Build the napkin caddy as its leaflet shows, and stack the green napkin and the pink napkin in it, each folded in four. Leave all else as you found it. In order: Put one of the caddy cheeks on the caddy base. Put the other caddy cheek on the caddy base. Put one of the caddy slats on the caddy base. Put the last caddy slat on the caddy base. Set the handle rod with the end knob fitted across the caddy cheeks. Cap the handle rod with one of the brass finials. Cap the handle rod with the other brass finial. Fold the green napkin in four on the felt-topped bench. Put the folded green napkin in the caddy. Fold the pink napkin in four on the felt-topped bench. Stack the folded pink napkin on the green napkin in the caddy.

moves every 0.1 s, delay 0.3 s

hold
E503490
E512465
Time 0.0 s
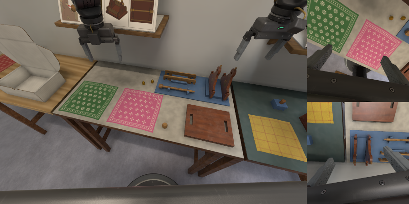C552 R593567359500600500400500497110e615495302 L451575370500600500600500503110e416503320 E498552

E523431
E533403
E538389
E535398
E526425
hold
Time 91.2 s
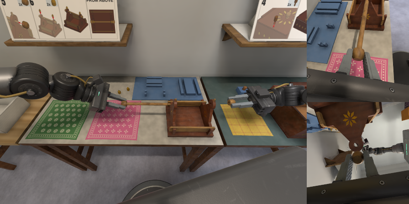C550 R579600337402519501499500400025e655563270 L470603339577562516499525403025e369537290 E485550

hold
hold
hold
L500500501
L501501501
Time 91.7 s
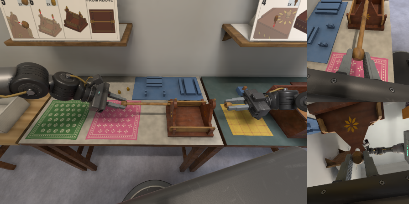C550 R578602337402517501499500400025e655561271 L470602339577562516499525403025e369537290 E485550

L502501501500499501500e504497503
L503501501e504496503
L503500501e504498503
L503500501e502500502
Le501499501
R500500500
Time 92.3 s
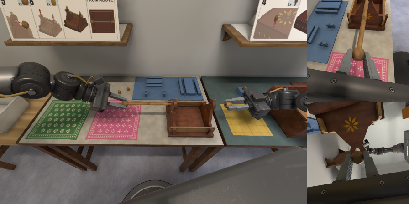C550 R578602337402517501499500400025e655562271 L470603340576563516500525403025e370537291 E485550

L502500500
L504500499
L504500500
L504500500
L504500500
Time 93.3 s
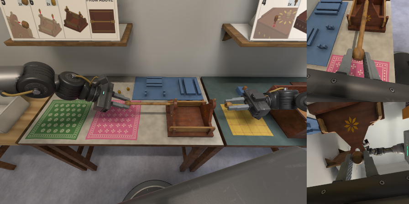C550 R578602337402518501499500400025e655561271 L474603340576563516500525403025e372537293 E485550

L505499500
L504499500
L505499500
L505499500
L507500500
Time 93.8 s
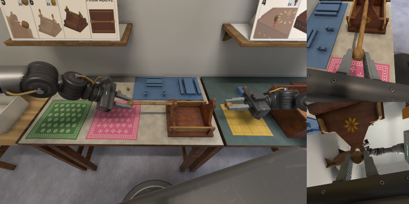C550 R578602337402517501499500400025e655561271 L476603340576563516500525403025e374537295 E485550

L509500500
L512500500
L513500500
L512500501
L512500501
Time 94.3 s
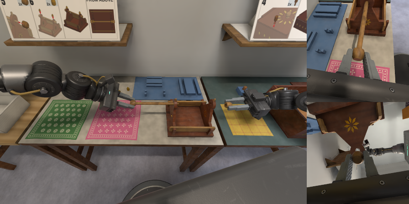C550 R578602337402518501499500400025e655561271 L479603340576563516500525403025e376537297 E485550

L512500501
L513500500e510497507
L513499499
L513499499501499500500
L513500500
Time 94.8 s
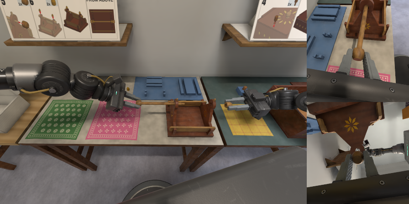C550 R578602337402518501499500400025e655561271 L486603340576563516499525403025e380538300 E485550

L512500500
L512499501
L512499500
L513499500
L513499499
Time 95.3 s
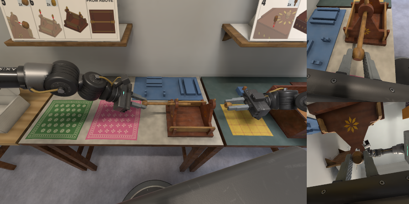C550 R578602337402517501499500400025e655561271 L492603340576563517500526403025e385537303 E485550

L512499499
L511500499
L512500499
L513501500
L512501500
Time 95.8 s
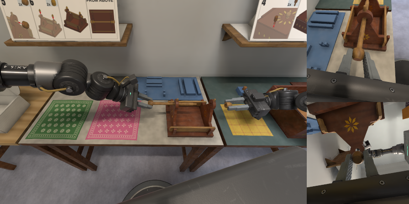C550 R578602337402517501499500400025e655561271 L499603340576563517500526403025e391537307 E485550

L512501500e511497505
L512499500e512497505
L512499500
L512500500
L510501500
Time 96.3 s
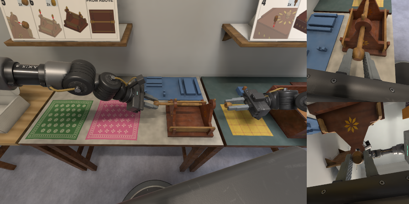C550 R578602337402518501499500400025e655561271 L504603340576562517500526403025e395538309 E485550

L507500500
hold
hold
hold
L500500499
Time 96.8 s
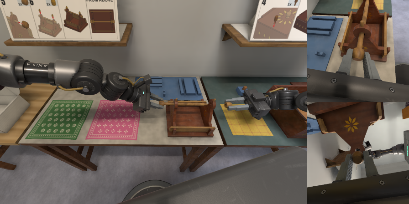C550 R578602337402517501499500400025e655561271 L510603340576562517500526403025e400538311 E485550

L500500499500500499500
L501500499
L501500500
L501500500500500499500
hold
L500500500
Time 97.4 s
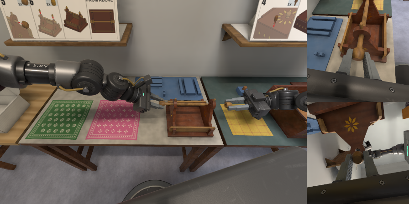C550 R578602337402517501499500400025e655561271 L510603339577562517500526403025e400538311 E485550

L500500500
L502500500
L504500499
L505499499
L505499500
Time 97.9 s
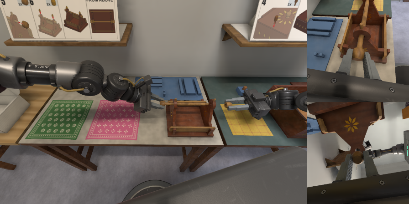C550 R578602337402517501499500400025e655561271 L511603340577561517501526403025e400539311 E485550

L505499500
L505500500
L504500500
L504500500
L504500500
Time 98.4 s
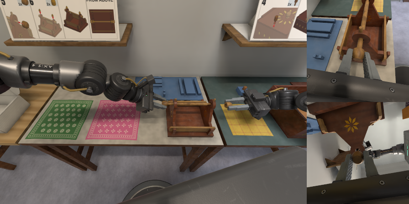C550 R578602337402517501499500400025e655561271 L513603339577561517501526403025e402539312 E485550

L505500500
L505500500
L505499499
L505499500
L505499500
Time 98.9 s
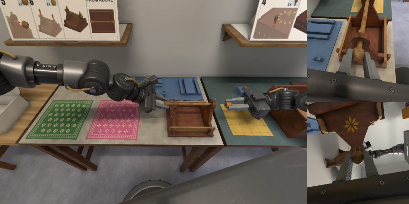C550 R578602337402517501499500400025e655561271 L515603340577561517501526403025e404539313 E485550

L505500500
L505500500
L505499500
L504499499
Le504498501
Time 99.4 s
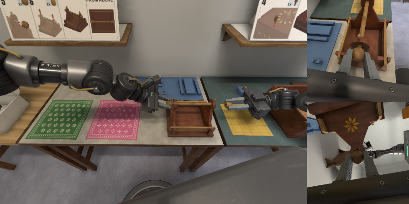C550 R578602337402517501499500400025e655561271 L518603340577561517501526403025e406539314 E485550

hold
L500500500
hold
hold
R497500501 L501500500
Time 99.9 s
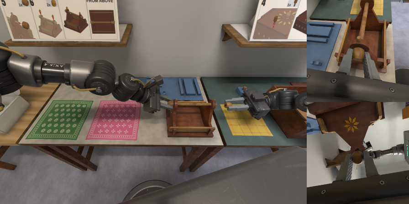C550 R578603337402517501499500400025e655561271 L519603339577561517501526403025e408539314 E485550

R495500501 L502500500
R493499501 L502501500
R493499501e500495503 L502501500
R492498501
R492499501
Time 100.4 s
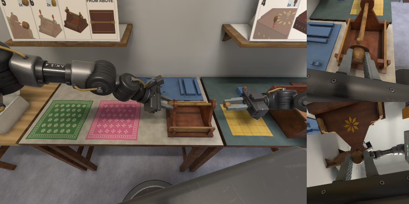C550 R577603338402517501499500400025e655561272 L520603340577561517501526403025e408540314 E485550

R491499501
R491500501e500495507
R492499501e500494507
R494500501
hold
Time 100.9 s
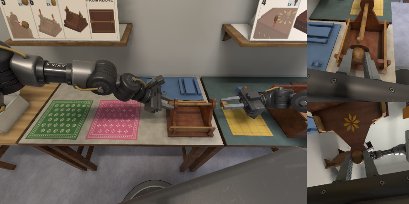C550 R573602338402517501499500400025e654559274 L520603340577561517501526403025e409539314 E485550

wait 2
R500500500
R500501500
hold
R500501500e500494502
Re500495503
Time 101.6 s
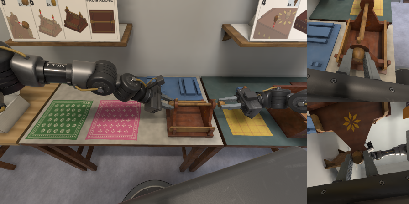C550 R571602339402517501499500400025e654558275 L520603340577561517501526403025e409540314 E485550

hold
R499500500
R498500500
R497501500
R497500500
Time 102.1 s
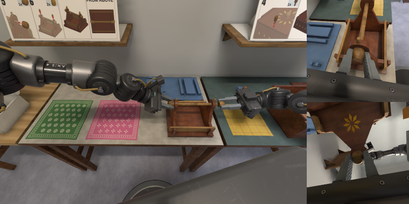C550 R571603339402518501499500400025e654557276 L520603340577561517501526403025e409540314 E485550

R497500500
R496499500
R496500499
R496500499
R496500500
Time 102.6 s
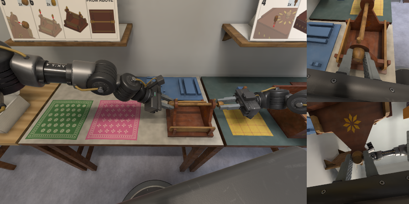C550 R570603339402518501499500400025e654556277 L520603340577561517501526403025e409540314 E485550

R496500500
R497500500
R497500500
R497500500
R496500500
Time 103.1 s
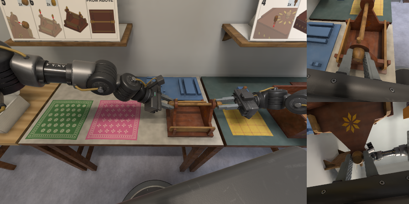C550 R568603339402517501499500400025e654556278 L520603340577561517501526403025e409540314 E485550

R496500500
R497500501
R497500501
R497500501
hold
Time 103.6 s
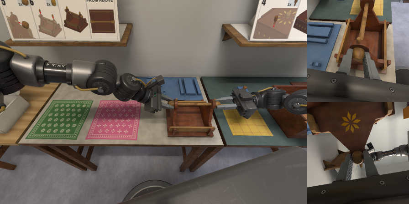C550 R567603339402517501499500400025e654556278 L520603340577561517501526403025e409540314 E485550

L501500500
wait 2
R497500501 L502500500
L503500500
R496500501
L504500500500501499500
R495501501 L505500500
R495501500
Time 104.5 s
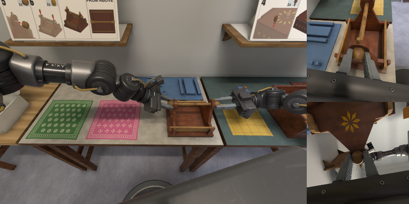C550 R566603339402518501499500400025e654556279 L520603340577562517501526403025e409539315 E485550

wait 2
R496500501
R497500501 L504501500
R498500501 L503501500
L501501500
R499500501 L500501500
R501500500 L499501500
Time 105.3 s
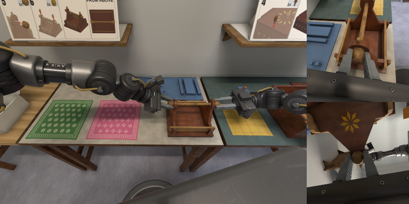C550 R566603339402518501499500400025e654556279 L520603340577561517500526403025e409540315 E485550

R502500500 L498501500
R503500500 L497501500
hold
hold
R502500500
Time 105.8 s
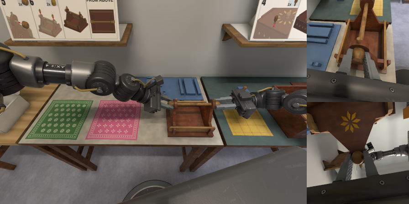C550 R566603339402517501499500400025e654556279 L520603339578561517500526403025e408540314 E485550

R501500500500500500515 L498501500500500501516
hold
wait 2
R501499500 L499499500
R504499500 L496498500
R508498499 L491497500
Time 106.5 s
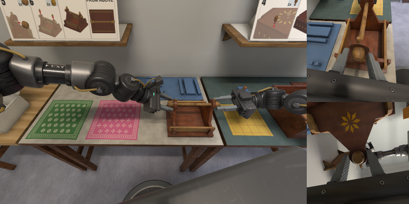C550 R566603339402518501499500400040e654556278 L520604339577561517500526403041e408540314 E485550

R513497499 L486496500e488492495
R516496500 L483495501e486492494
R516496501500500499500 L481495501499499500500
R513494502500500498503 L482496500
R508487504500500495500 L479496501498498500500
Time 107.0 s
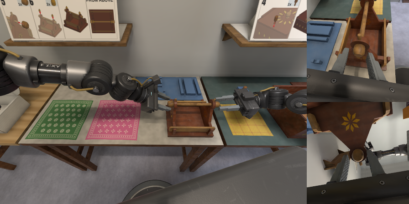C550 R569602338402517501499500400040e654556276 L517603339577561516500526403041e405539313 E485550

R503480507500501491500 L476497502498496501503
R498474508500501488494 L468498503496492501500
R495471509500502486493 L460499504494489502495
R493471510500502486500 L455500506493487502500e471490482
R492474512499502487500 L453500507492486502496
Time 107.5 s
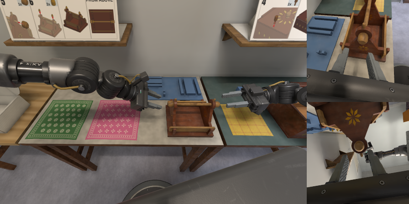C550 R575597340403524502498500400043e655556273 L506601340577562518503524403044e396537309 E485550

R485480513499503488500 L453501507492485502500
R476487514499505489500 L452502507492486503500
R465492516499507490500 L452502506492486503500e476491479
R459495518498508491503 L452501506492486502500e478491479
R456497519498509492500 L453501507492486502500e479492479
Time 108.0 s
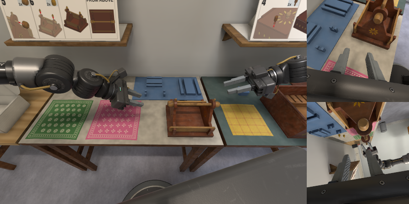C550 R570583346412547506493500400036e653552280 L482601343569567527527512404038e379533298 E485550

R456499520498509492500 L454503509493485502503e483495482
R457500520499509492500 L459506512494485503500
R457500521499509491503 L464510514495486503500
R457500520498509492503 L469513516497486503495
R456500520498510492503 L471514517498485503500
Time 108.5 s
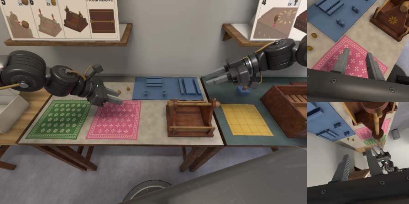C550 R552582355421559515480498402036e648547296 L461601347560573533547502412038e371530290 E485550

R457504519498510493495 L471513517498484503500
R458509517499509494500 L471512518497485502500
R459515516499508496500 L471511517497485502500
R460519516499508497500 L471512516498485503500e501500501
R461521517499509498500 L474511514498486503500
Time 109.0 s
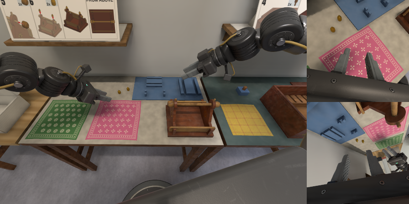C550 R528583366434571525463499407034e628538324 L444608355545578543570499428036e368532287 E485550

R461523516499509497500e456497530 L478510512498488503500
R459523516498508497500 L483508509499491502500
R458522516498508497500 L489505505499495501500
R458523516499509497500 L494502502
R460522515499509497500 L498500501500499500500
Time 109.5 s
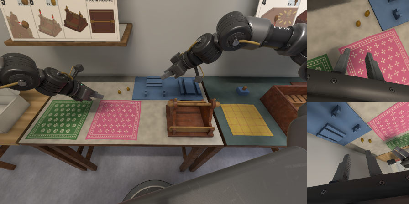C550 R508592374442575532450500413034e606536340 L431613363531582548584499446036e368533288 E485550

R465521513499507498500
R470519512499506498500
R476518510499505498500
R479518509499504499500
R481519508500504499500e475507504
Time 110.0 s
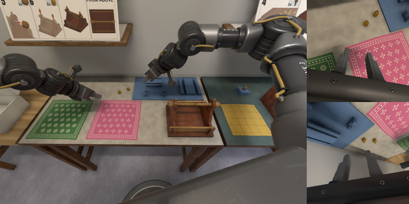C550 R489603381450578537439500420034e582540350 L429614364529582549586500449036e368533288 E485550

R480520509500503499500
R480518508499503499500
R480518508499503499500
R481519507499503499500
R480520507500503499500
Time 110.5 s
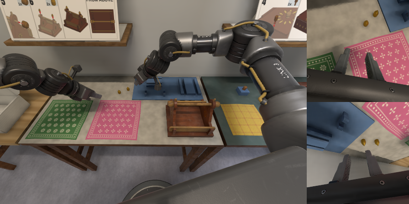C550 R478612386455580539434500425034e568544352 L429614364529582549586500449036e368533288 E485550

R481520507500504499500
R482518507500503499500
R485514506499502500500
R490509504499502500500
R495504502
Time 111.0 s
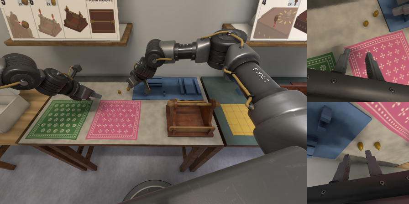C550 R469621389458581541430500428034e557549352 L429614364529582549586500449036e368533288 E485550

hold
hold
hold
R499502502
R497505503
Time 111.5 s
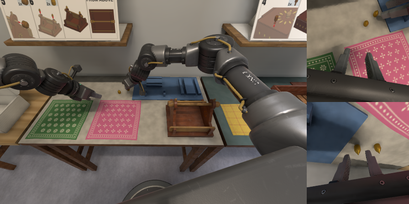C550 R464626391460582541428500430034e551552352 L429614364529582549586500449036e368533288 E485550

R495508504
R494508504
R495509504
R495509504500500500503
R495509504
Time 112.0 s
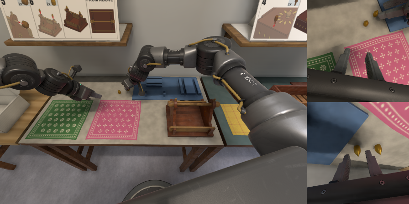C550 R463628392460582541428500430034e549554352 L429614364529582549586500449036e368533288 E485550

R494508504
R496507504501500500495e494501499
R498506504
R499504503
hold
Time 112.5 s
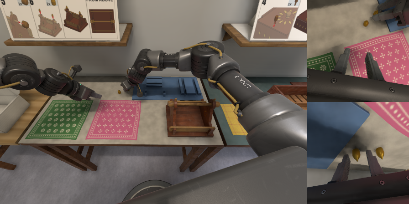C550 R460633395460582541428500430037e545557351 L429614364529582549586500449036e368533288 E485550

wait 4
R501499500500500500503
hold
R501500501500500500495
hold
hold
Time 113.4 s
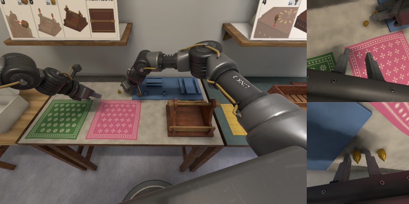C550 R460633395460582541428500430032e544557351 L429614364529582549586500449036e368533288 E485550

R500499500
R500499500500500500497
hold
R500500500500500500497
hold
